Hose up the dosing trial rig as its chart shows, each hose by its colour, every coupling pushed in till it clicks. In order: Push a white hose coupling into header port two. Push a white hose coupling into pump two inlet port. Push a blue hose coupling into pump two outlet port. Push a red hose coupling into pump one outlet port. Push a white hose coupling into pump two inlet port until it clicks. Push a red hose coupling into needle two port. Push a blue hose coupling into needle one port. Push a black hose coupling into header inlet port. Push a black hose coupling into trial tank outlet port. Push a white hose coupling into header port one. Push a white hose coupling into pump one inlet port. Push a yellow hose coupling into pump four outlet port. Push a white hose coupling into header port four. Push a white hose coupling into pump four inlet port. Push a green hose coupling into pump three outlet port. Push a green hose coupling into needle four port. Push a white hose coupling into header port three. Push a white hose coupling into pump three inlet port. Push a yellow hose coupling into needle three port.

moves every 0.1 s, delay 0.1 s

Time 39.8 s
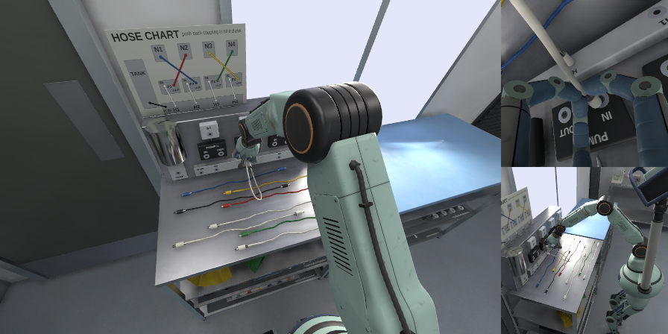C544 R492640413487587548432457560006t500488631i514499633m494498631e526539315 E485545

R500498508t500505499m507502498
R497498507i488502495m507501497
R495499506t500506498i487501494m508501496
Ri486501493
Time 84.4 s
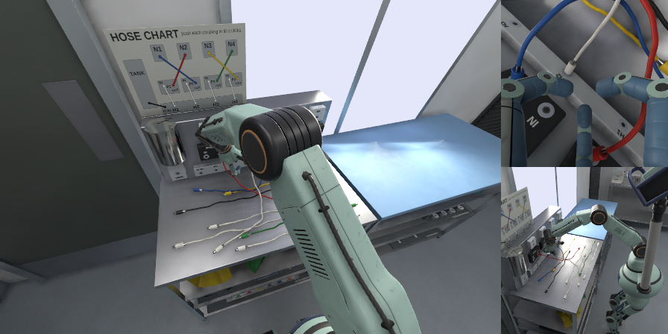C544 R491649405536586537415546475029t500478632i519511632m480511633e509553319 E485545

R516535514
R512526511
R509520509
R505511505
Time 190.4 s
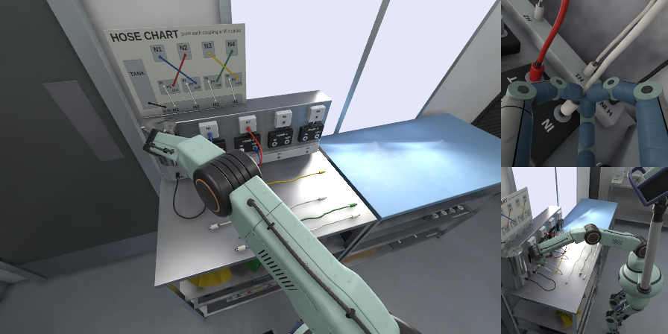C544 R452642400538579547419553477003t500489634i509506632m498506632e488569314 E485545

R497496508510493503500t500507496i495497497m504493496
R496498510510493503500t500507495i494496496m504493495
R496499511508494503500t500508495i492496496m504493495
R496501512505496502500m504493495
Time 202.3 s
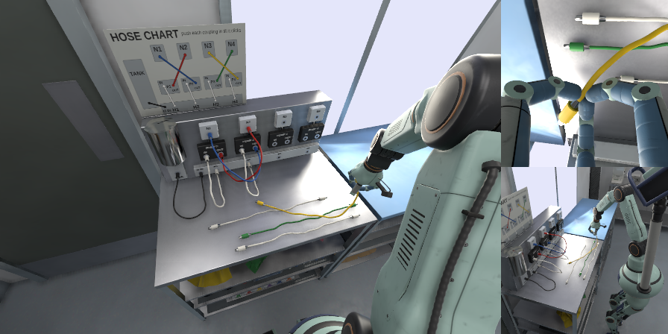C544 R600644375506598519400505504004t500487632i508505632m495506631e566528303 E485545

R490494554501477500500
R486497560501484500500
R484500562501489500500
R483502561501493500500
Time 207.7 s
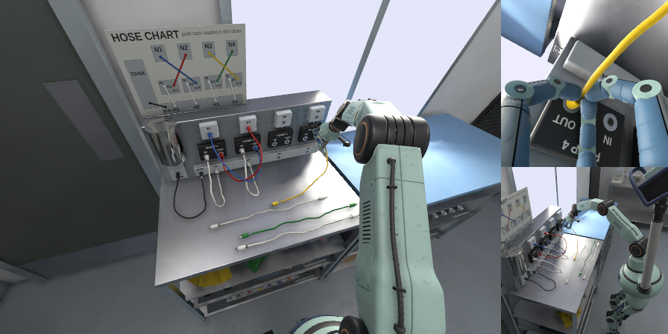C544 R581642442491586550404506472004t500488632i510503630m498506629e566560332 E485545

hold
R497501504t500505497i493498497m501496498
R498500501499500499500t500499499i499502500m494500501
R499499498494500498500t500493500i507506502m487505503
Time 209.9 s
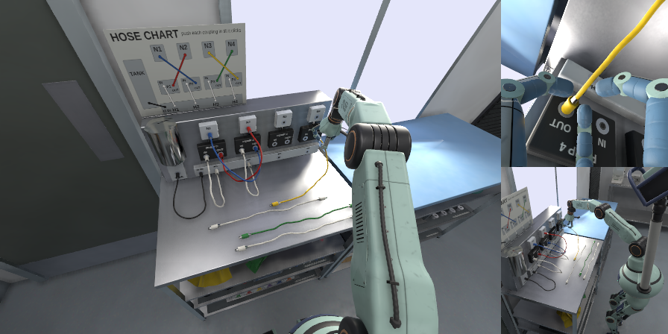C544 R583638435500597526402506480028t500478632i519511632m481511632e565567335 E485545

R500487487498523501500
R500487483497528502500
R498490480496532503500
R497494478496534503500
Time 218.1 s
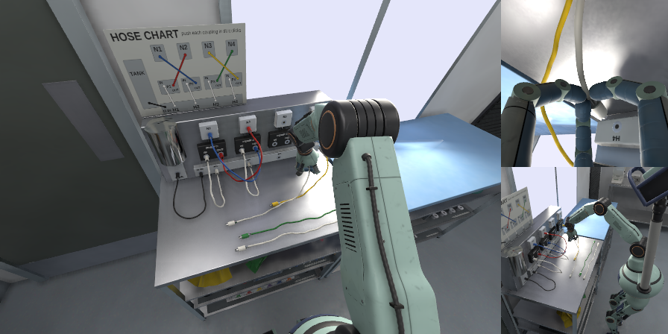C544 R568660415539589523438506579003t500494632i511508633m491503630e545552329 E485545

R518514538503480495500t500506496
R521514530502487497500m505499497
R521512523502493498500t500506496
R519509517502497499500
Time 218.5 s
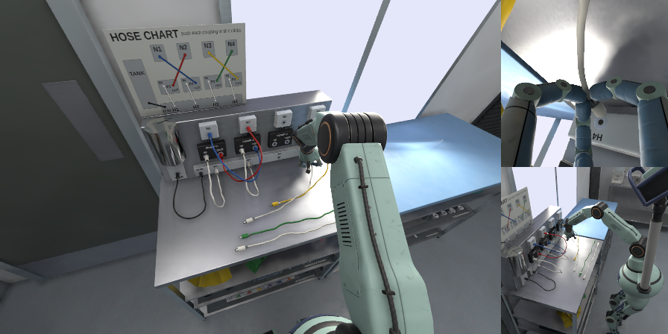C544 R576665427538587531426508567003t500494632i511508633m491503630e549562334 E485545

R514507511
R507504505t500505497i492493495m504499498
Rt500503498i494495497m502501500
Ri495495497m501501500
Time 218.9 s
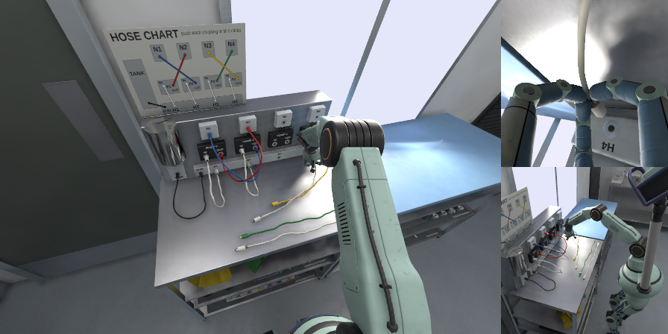C544 R579666430538586533426508567004t500494633i511509634m491503631e551566336 E485545

hold
hold
hold
R499498502500496500500
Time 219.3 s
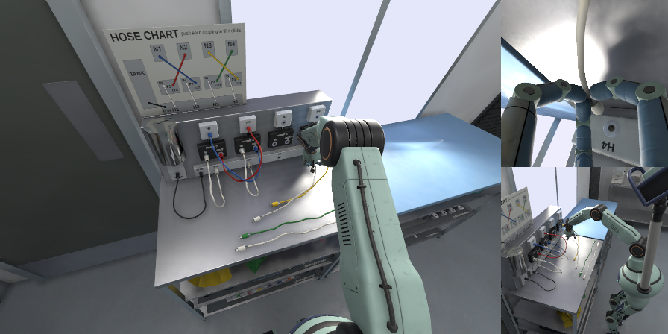C544 R579666430538586533426507566004t500494633i511508634m491503631e551565336 E485545

R498495505500493500500
R498494507500491500500
R498494507500490500500
R498495506500491500500
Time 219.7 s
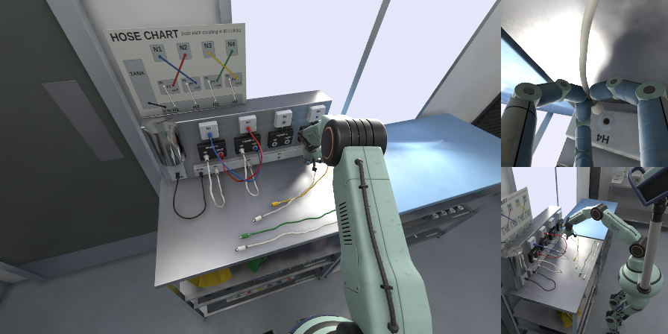C544 R578664432534586537418508557004t500494633i511509634m491503631e552564335 E485545

R498496504500493500500
R499498505
R500500506500498500500
R500502506
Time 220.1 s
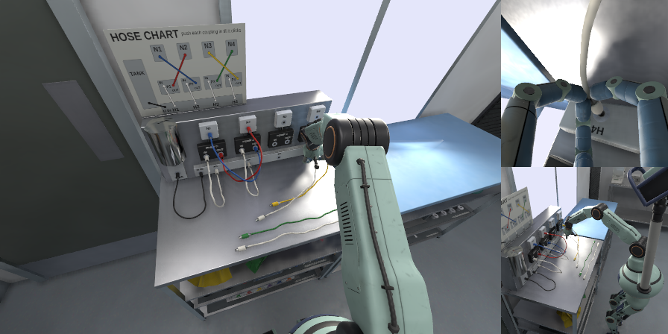C544 R578663435532586539415508551004t500494633i511509634m491503631e552565336 E485545

R500502505
R499501505
R499500505i494495496m502501499
Rt500505497i493495495m503501499
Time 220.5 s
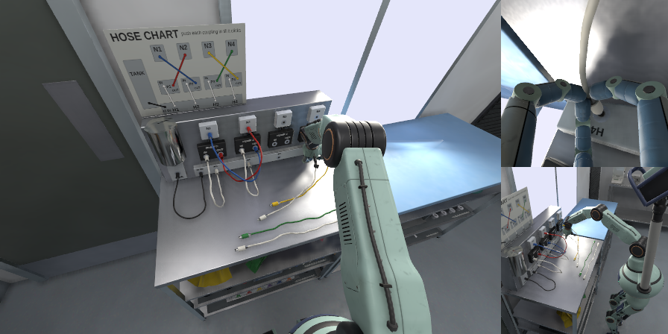C544 R578664436532586539415508551004t500493633i512508634m491502630e552567337 E485545

Ri492494495m504500499
Rt500506496i491494494m504500498
Rt500507496m505500498
Rt500508495i490493493m506500497
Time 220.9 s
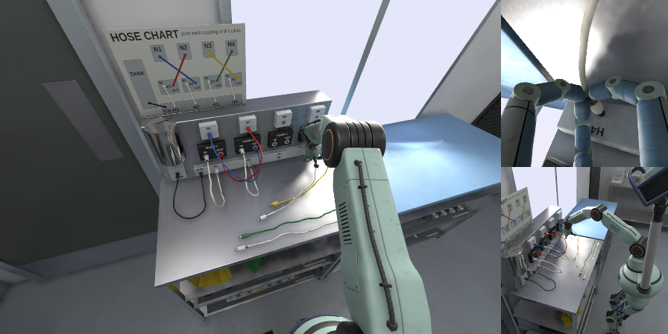C544 R578664436532586539415508551003t500493633i511507634m492502630e552567337 E485545

hold
R499500499
R501500495
R503501490
R504500486t500506496i491493494m505499497
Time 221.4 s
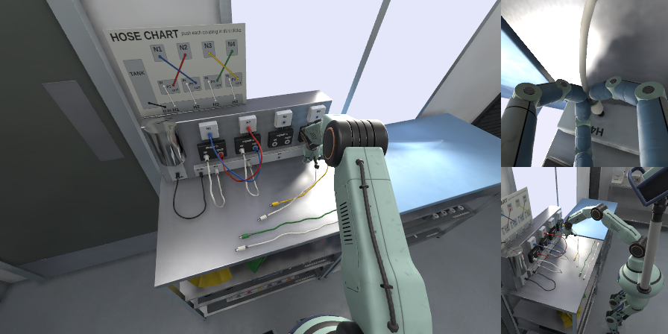C544 R578664434532586540414508551003t500494633i511508634m492503631e553564335 E485545

R504500487
R503500491
Rt500507495i491493493
hold
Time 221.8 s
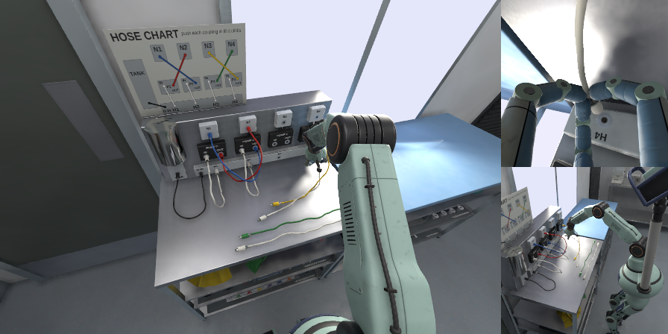C544 R580664430532586539415508551003t500494633i511508634m492503631e553561334 E485545

Ri490493493m506499496
hold
Rm506498496
R498499504502499501500
R496499508504498502500
R496499509504498503500
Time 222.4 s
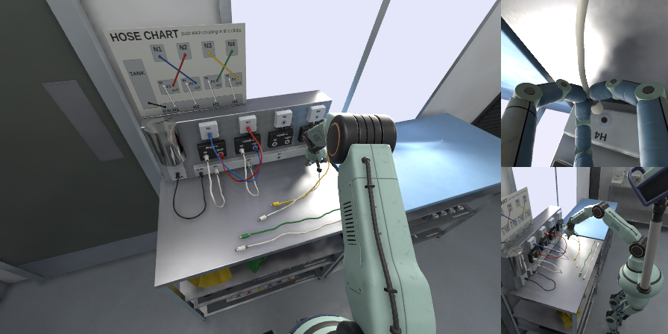C544 R579664432530586542414505550003t500494633i511508634m492503631e553561334 E485545

R496500508504498502500
R498501507
R499501506
R500501506
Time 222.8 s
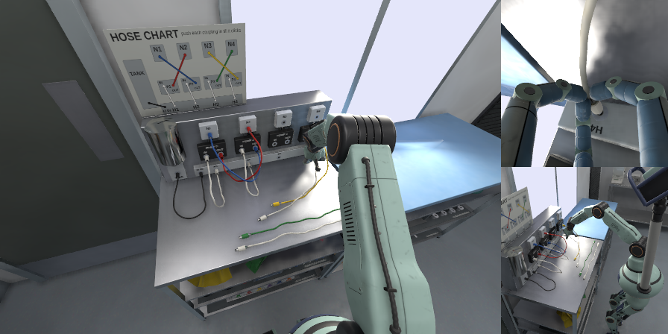C544 R578664435528585545413502549003t500494633i511508634m492503631e554562335 E485545

R499502506
R499501505
R499499505
R499500504
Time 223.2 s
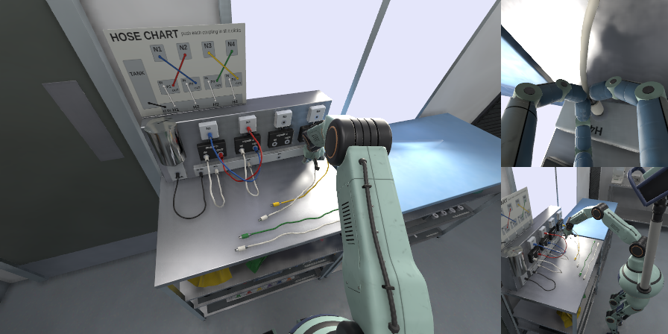C544 R577664437528585545413502549003t500494633i511508634m492503631e553564336 E485545

hold
hold
R497499505504504502500
R495499507508509504500
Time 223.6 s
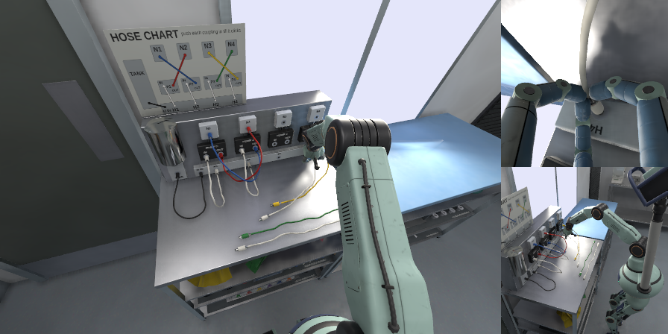C544 R577664437527584546413501550003t500494633i511508634m492503631e553564336 E485545

R493499508508509503500i490493493
R493498509506506502500
R494499511504503501500
R495499512502501500500
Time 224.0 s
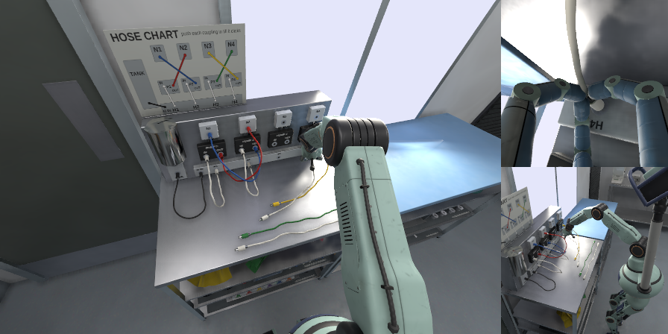C544 R575664440529581551419492559004t500493633i512506633m491501631e552565336 E485545

R495498510
R494497507
R494500506
R494503506
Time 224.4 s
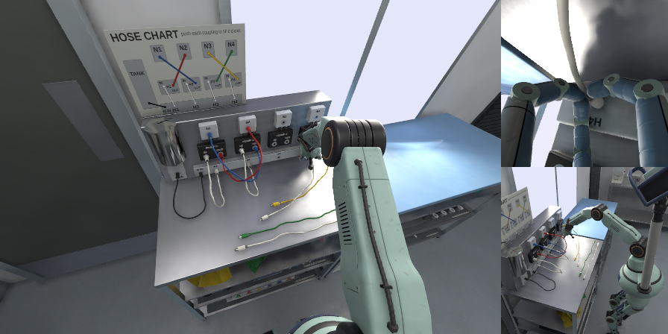C544 R575663440530581551420492559004t500492634i512504633m491501630e551565336 E485545

R496503507
R499503507
R500500508
R499498508
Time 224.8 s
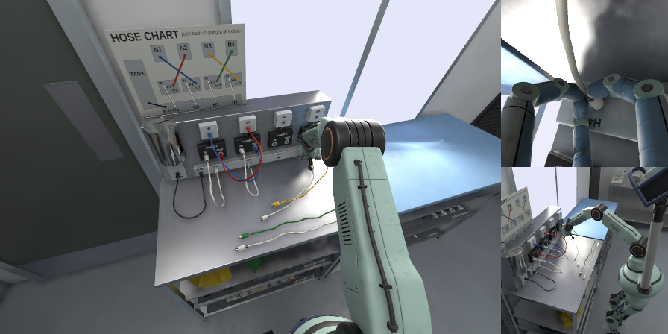C544 R576664440530581551420492559004t500492633i512504633m491500630e552566337 E485545

R497498507
R495500506
R494500506
R495500506
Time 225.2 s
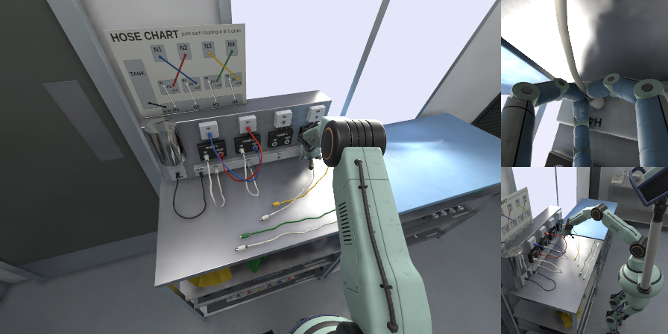C544 R575664440530581551420492559004t500492634i512504633m491500630e551565337 E485545

hold
hold
R497500503t500508495i490498494m504501497
R498500499500500500500t500499498i497501497m498504500
R499499496497502499500t500490499i504505499m492508502
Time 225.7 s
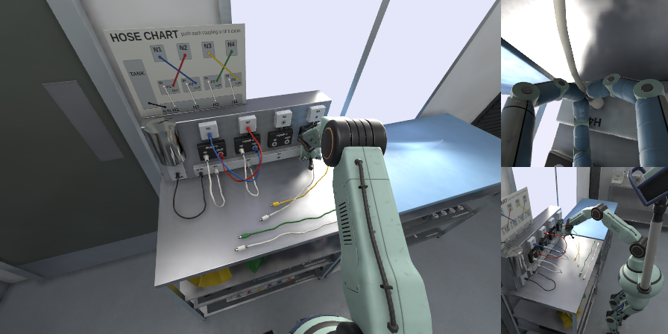C544 R575664439530581551420493559006t500491633i513505633m490502630e552565336 E485545

R500498492494503498500t500486500i507507500m490509503
R502497489491505498500t500487499i507506500m490509502
R503496489491505497500t500494500i504503501m493507502
R502497493494503498500t500499500i501501500m495505501
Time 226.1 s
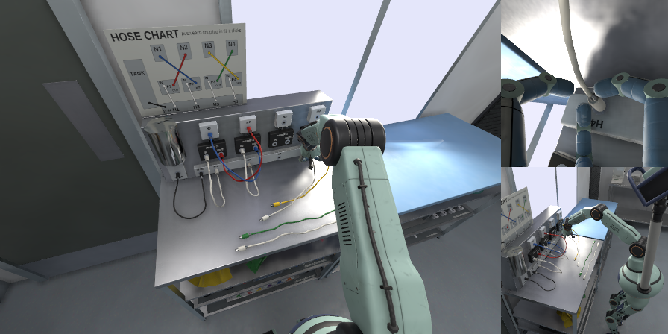C544 R576662435536585539424502565030t500477633i519511633m480512633e550565336 E485545

Rm499501500
R501500500499501500500m502499500
hold
R500500500m502498500
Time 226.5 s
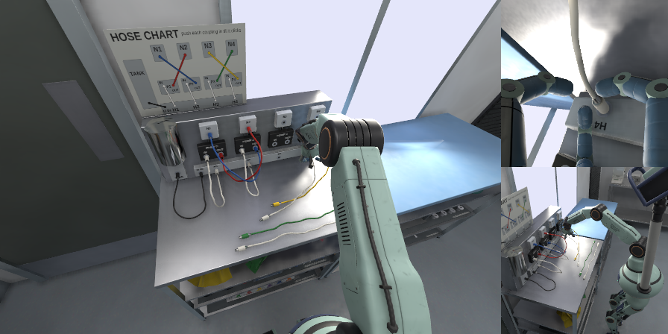C544 R576662434536585537424503565029t500478633i519511633m481512633e550565336 E485545

R499498498500499500500
R495490490499493502500
R490480481497487504500
R485472469496481505500
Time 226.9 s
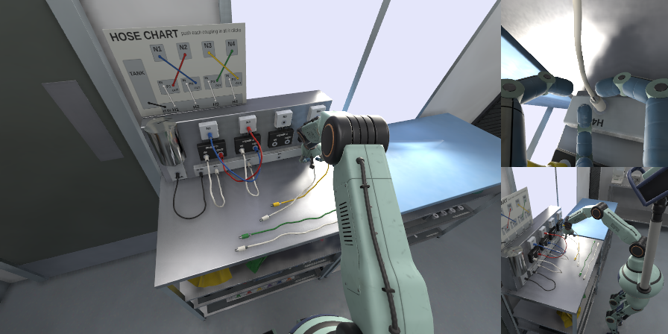C544 R573657428528588540416502554028t500478633i519511633m481511633e551558332 E485545

R482470459494478506500
R480473451492476507500
R477477446490475507500
R475481444490474506500
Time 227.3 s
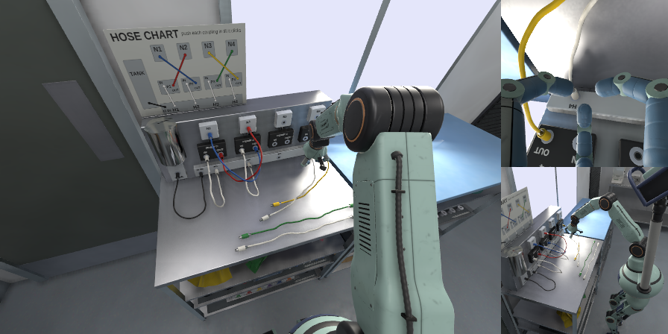C544 R564646407507593536402499522028t500478633i519511633m481511633e552538317 E485545

R472485444489474505500
R467489444489472504500
R463492447489471503500
R459494451489469501500
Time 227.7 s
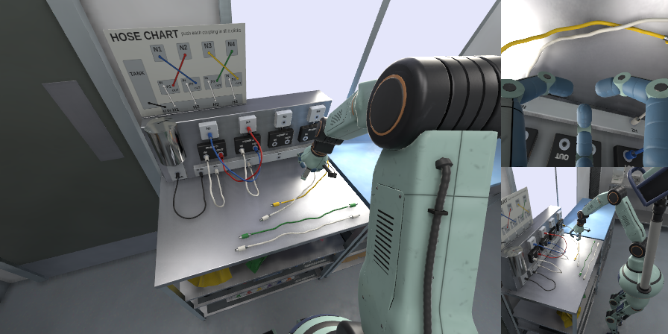C544 R551642386493597524401496486028t500478633i519511633m481511633e550527304 E485545

R455497454490467500500
R451502458490465500500
R451507463491466499500
R453516469493468498500
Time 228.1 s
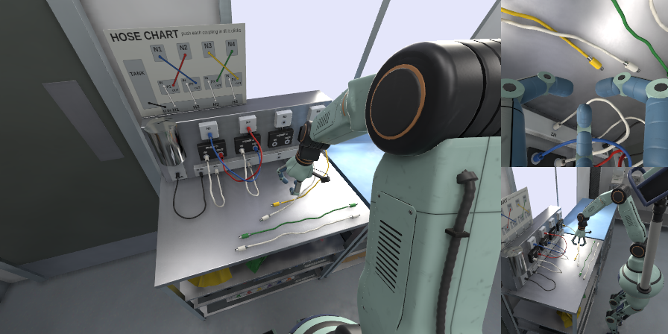C544 R531643367488599506419493442028t500478633i519511633m481511633e543524299 E485545

R456525474494471498500
R468532482496479499500
R479535489498486499500
R489531495499492500500
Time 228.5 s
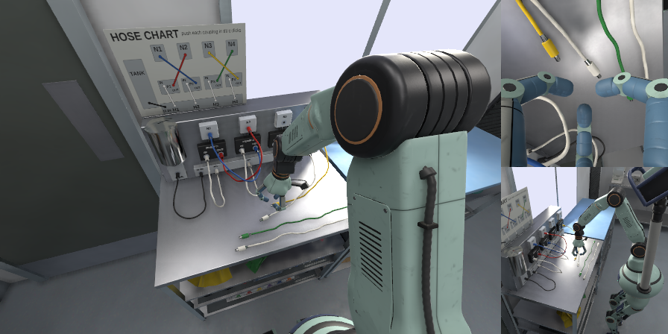C544 R516657358491600496444491418028t500478633i519511633m481511633e536528305 E485545

R495525498
R499514500500499500500
R500505500
hold
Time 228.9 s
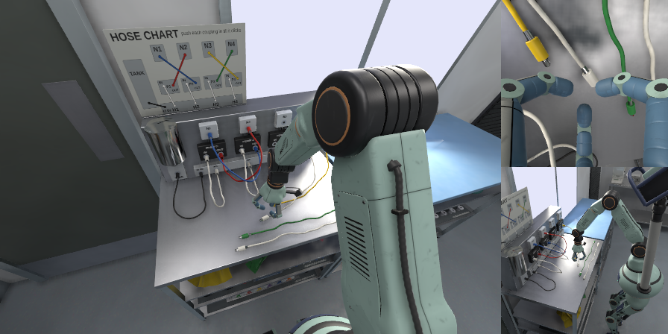C544 R516663358491599495445491417028t500478633i519511633m481511633e534532309 E485545

hold
R505508501506500504500
R509517501511500507500
R509522501512500506500
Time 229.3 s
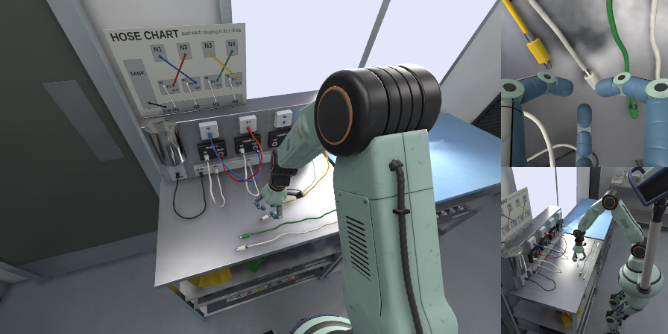C544 R517666359486599503446495416028t500478633i519511633m481511633e536532309 E485545

R507523503510501504500
R503519504506501501500
R501510502
hold
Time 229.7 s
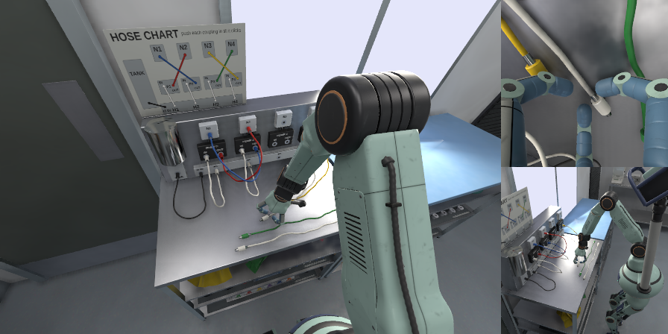C544 R519674360483598512445501416028t500478633i519511633m481511633e537535313 E485545

hold
hold
hold
hold
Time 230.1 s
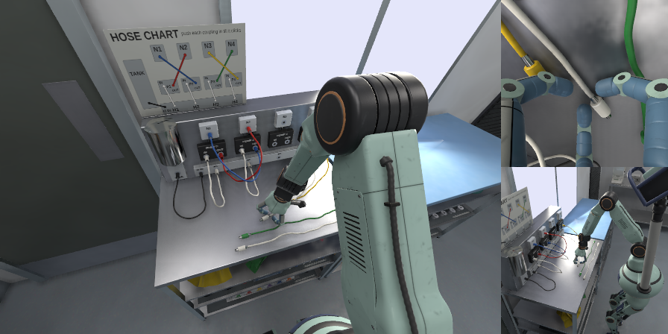C544 R519674360483598513445501416028t500478633i519511633m481511633e537535313 E485545

R500501501t500505500i496497500m505497500
hold
R500501501t500505500i496497500m505497500
Rt500504500i495498500m505497500
Rt500504500i495498500m505497500
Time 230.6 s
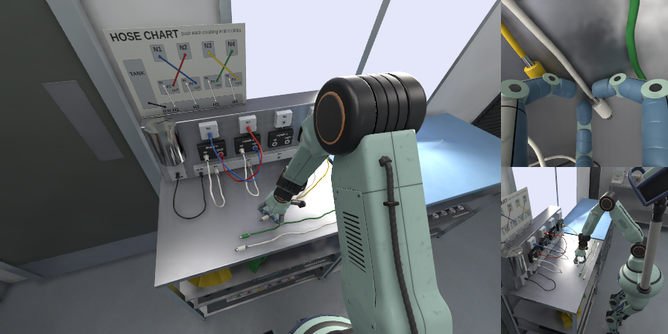C544 R519674360483598513445501416016t500484633i514508633m487507633e536536314 E485545

Rt500504500i495498500m505497500
Rt500505500i496497500m505497500
Rt500505500i496497500m505497500
Rt500505499i495497499m505497499
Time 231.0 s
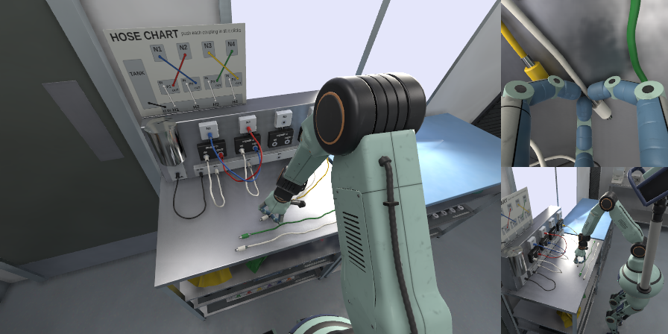C544 R519674360483598513445501416005t500489633i510506634m492504633e536536314 E485545

Rt500506499i494496499m506498499
Rt500506499i498499498m506498499
Rt500504499m507498499
Rt500503498i494496496m505499497
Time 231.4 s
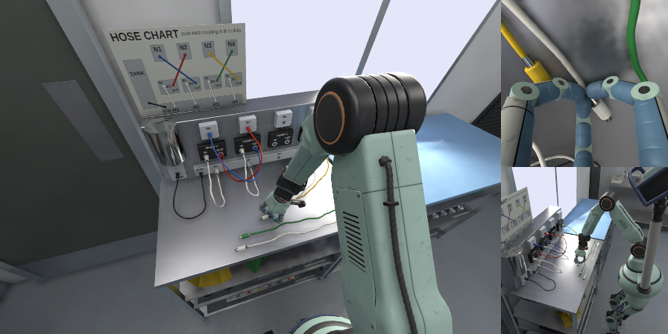C544 R519674360483598513445501416002t500492634i510506635m494502635e536536314 E485545

Rt500504496i490494494m507497494
Rt500505496i489494493m508496493
hold
R500499500t500506496
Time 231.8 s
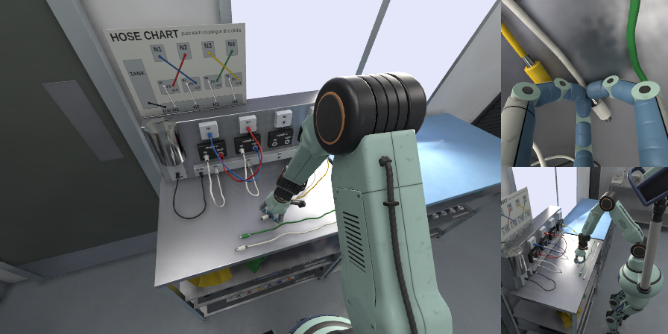C544 R519674360483598513445501416001t500493634i510506635m494502634e536536314 E485545

R500496500500502500500i489494493
R500490500499505500500
R500482499498508499500m509496493
R505474496498512499500
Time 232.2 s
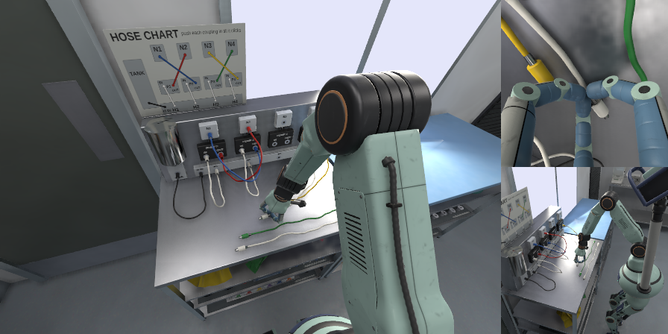C544 R519671360484598513441500419001t500493634i510505635m494502634e537533310 E485545

R516469490498515500500i489494492
R530470487497516501500t500507495i488494492m510496492
R546479489497518501500
R557489494497520501500i487493491m511495491
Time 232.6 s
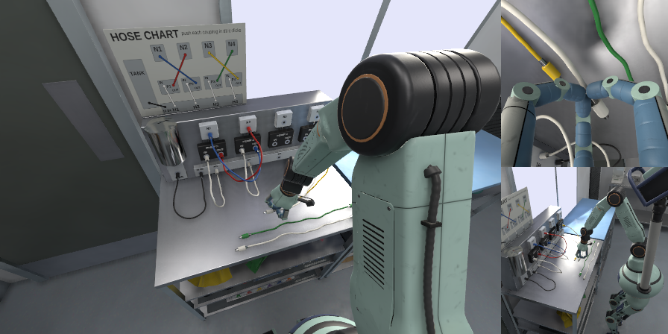C544 R531658356486598513422497437001t500493634i510505635m494502634e543524300 E485545

R562493501497521501500
R562493508498522501500
R563492513498524501500
R559491518497526501500
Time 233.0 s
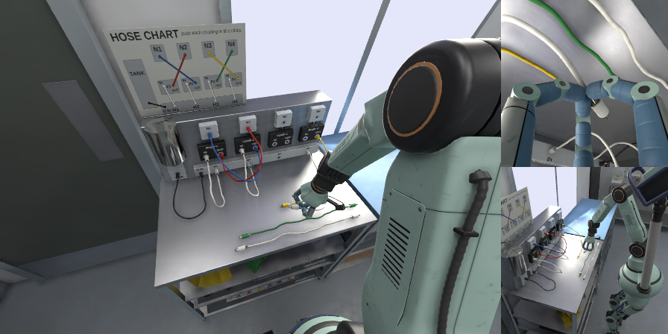C544 R558654358488598514406493467001t500493634i510505635m494502634e553524299 E485545

R554488526497529502500
R545487537498532502500
R531487548498533503500
R517488556499532503500
